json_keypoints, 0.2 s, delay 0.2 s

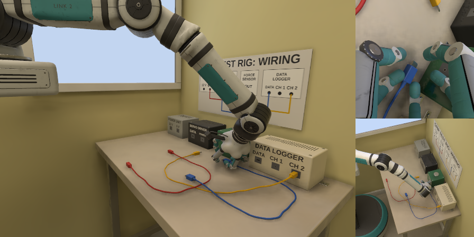R 671 -236 29, 30 61 -73, 95 -22 21, 49, tips 0 -33 146, 31 -10 146, 19 26 146, -19 27 146, -22 -8 143. Camera 100 -670 315, 61 77 -20, 79 -62 1
{"arm": {"points": [635.1, -309.7, 116.3, 638.3, -228.2, 21.7, 704.5, -243.6, 36.2], "thumb": [0.0, -32.7, 146.3], "index": [31.0, -9.9, 146.2], "middle": [19.4, 26.5, 146.4], "ring": [-19.1, 26.5, 146.4], "little": [-21.8, -8.3, 143.2]}}

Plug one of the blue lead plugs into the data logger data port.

{"arm": {"points": [630.7, -306.9, 114.0, 620.0, -224.1, 21.0, 687.6, -239.6, 25.5], "thumb": [0.0, -32.2, 146.6], "index": [31.2, -9.9, 146.3], "middle": [19.8, 26.9, 146.8], "ring": [-18.8, 26.0, 145.9], "little": [-41.0, -12.6, 148.5]}}
